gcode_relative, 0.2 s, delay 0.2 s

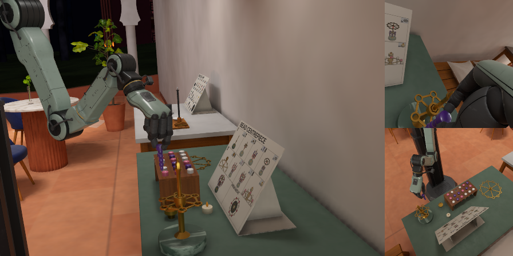R 488 -357 296, 0 1 -100, 60 -80 -1, 7, tips 20 39 149, 21 76 150, 8 54 76, -14 51 67. Camera 400 -1418 594, 17 96 -23, 98 -19 -5

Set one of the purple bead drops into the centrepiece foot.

G91 G1 X-2.9 Y-36.4 Z-3.5 A0.0 B-0.1 C-0.2 S0.0
